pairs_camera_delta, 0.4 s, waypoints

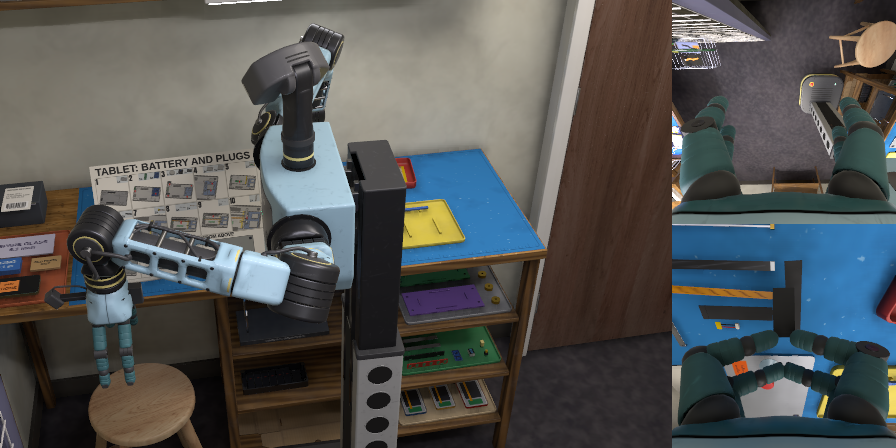R -68 -118 2412, 1 84 54, 98 -12 17, 9, tips 19 -12 109, 19 13 109, -19 6 107, -19 -6 107. L -341 194 1325, -1 81 59, -16 -58 80, 112, tips 19 66 131, 19 -66 131, -19 -66 131, -19 66 131. Base. Camera 2227, 1 -81 -59

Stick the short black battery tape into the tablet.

R: position x=-160 y=+12 z=-19 rotation rx=+0.3 ry=+0.8 rz=+0.7 grip=-9 thumb thumb_x=+0 thumb_y=+5 thumb_z=-3 index index_x=+0 index_y=-10 index_z=-7 middle middle_x=+0 middle_y=-6 middle_z=-4 ring ring_x=+0 ring_y=+6 ring_z=-4 | L: position x=-1 y=+0 z=+0 | base forward=+0 left=+0 turn_left=+0.0
